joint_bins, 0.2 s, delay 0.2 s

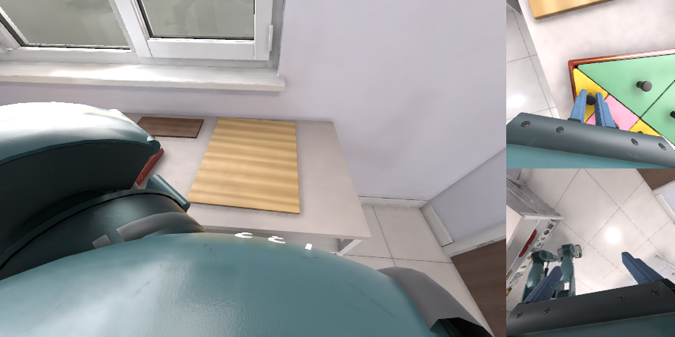R joints 51 91 -20 125 -71 114 -142, 287 -385 310, 0 0 -100, 0 -100 0, 110. L joints 89 140 -109 87 -98 62 -131, -27 726 69, -3 21 -98, 99 14 0, 16. Torso joints 341. Base. Head 40 50. Camera 88 50 525, 49 41 -77, 64 -77 0

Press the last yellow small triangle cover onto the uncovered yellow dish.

128 128 128 128 128 128 128 255 128 128 127 128 128 127 129 1 128 128 128 128 128 128
